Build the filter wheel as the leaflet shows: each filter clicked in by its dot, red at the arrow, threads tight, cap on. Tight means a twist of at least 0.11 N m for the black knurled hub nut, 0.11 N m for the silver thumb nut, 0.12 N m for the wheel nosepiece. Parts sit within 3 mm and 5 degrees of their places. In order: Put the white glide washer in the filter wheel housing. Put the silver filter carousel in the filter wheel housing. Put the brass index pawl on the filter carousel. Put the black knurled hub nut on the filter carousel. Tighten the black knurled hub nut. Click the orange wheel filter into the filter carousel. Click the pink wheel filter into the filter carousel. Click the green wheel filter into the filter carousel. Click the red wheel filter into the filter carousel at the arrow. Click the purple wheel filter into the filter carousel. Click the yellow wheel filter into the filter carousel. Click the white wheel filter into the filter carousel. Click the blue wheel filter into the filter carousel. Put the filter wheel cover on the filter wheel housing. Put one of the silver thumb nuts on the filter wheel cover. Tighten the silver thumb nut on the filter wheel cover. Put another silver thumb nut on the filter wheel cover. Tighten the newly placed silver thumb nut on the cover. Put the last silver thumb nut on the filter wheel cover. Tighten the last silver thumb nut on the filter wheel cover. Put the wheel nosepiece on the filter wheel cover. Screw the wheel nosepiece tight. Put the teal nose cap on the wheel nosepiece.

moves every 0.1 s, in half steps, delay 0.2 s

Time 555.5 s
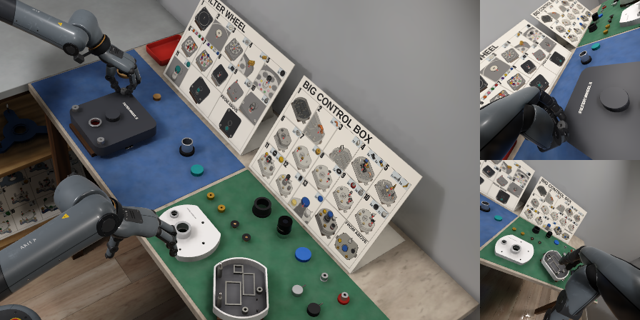C545 R470772451501600499594500534096t517487622i529606623m506607625r482607621e389730377 L436813624499600501400499506012t518466623i525438624m506438624r486458557e330735614

L502498501498578501500
L504498501498584501500
L504498501498586501500t499490497
L504498499498588501500
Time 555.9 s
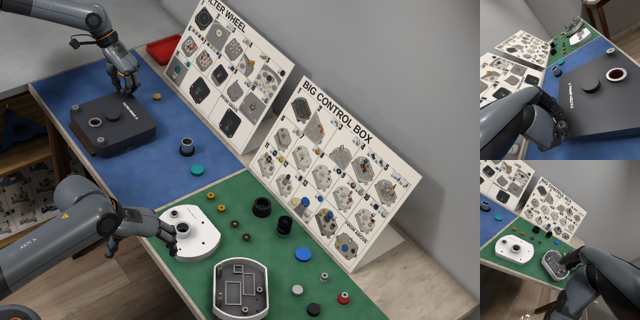C545 R470772452501600499594500534096t517487622i529606623m506607625r482607621e389730377 L436813625499600502418498558012t518466623i525437624m506438624r486458557e337739615

L506496498498588501500e593528482
L506496498498590501500e598524473
L505496496500590500500e597524467
L503498497501588502500e593524460
